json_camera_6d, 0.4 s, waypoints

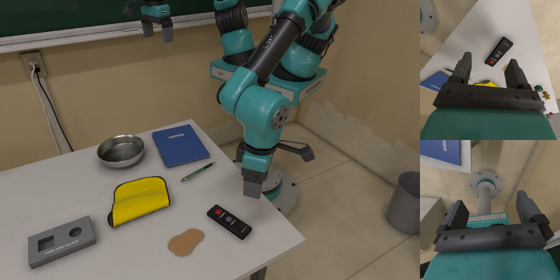R -185 -371 1011, 1 82 58, -75 -38 54, 94. L 108 96 666, 1 81 58, -35 55 -76, 66. Camera 596, -1 -82 -58
{"right": {"position": [-0.185, -0.371, 1.011], "rotation": [-0.663, 0.436, -0.608, -0.749, -0.378, 0.545], "gripper": 0.094}, "left": {"position": [0.108, 0.096, 0.666], "rotation": [0.937, 0.197, -0.290, -0.350, 0.547, -0.760], "gripper": 0.066}}

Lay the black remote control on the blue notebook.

{"right": {"position": [-0.185, -0.371, 1.011], "rotation": [-0.663, 0.436, -0.608, -0.749, -0.378, 0.545], "gripper": 0.094}, "left": {"position": [0.062, 0.172, 0.689], "rotation": [0.754, 0.370, -0.543, -0.657, 0.438, -0.614], "gripper": 0.066}}
